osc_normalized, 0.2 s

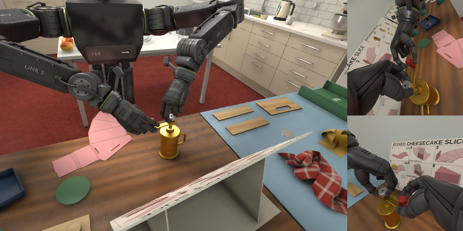R 525 65 957, -23 67 -71, 95 32 0, 24, tips 13 21 104, 20 58 106, 5 57 105, -8 34 56, -18 33 50. L 511 127 961, -1 3 -100, -69 73 3, 16, tips 14 -25 105, 20 -52 105, 5 -55 105, -8 -33 50, -18 -33 45. Base. Camera 957 -46 1316, -74 31 -59, 34 94 7

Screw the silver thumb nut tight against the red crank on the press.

[0.000, 0.000, 0.000, 0.000, 0.000, 0.000, 0.40, 0.000, 0.000, 0.000, 0.000, 0.000, 0.000, 0.000, 0.000, 0.000, 0.000, 0.000, 0.000, 0.000, 0.000, 0.000, 0.000, 0.004, 0.000, 0.003, 0.010, -0.621, 0.97, 0.000, 0.000, 0.000, 0.000, 0.000, 0.000, 0.000, 0.000, 0.000, 0.000, 0.000, 0.000, 0.000, 0.000, 0.000, 0.000, 0.000, 0.000]
